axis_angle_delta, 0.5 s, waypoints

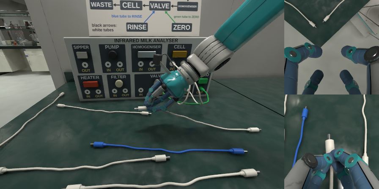R 477 -53 93, 5 72 -69, 67 -54 -52, 0, tips 0 -1 121, 6 0 125, 0 9 123, -10 0 123. L 330 299 335, 0 0 -100, 0 -100 0, 40, tips 0 27 123, 27 0 123, 0 -27 123, -27 0 123. Base. Head -5 26. Camera 168 -7 279, 90 -7 -44, -8 -100 0

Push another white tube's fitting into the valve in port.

right position: 0.0 -0.1 -0.1; thumb: 0.0 1.9 -1.4; index: -3.4 0.0 -3.0; middle: 0.0 -3.0 -2.4; ring: 3.1 0.0 -2.5
left position: 0.0 0.0 0.1; rotation: 0.35 -0.91 0.20 0.1; gripper: 4.1; thumb: 0.0 0.0 0.0; index: 0.0 0.0 0.0; middle: 0.0 0.0 0.0; ring: 0.0 0.0 0.0
base: 0.0 0.0 0.0
head: -0.1 -0.1
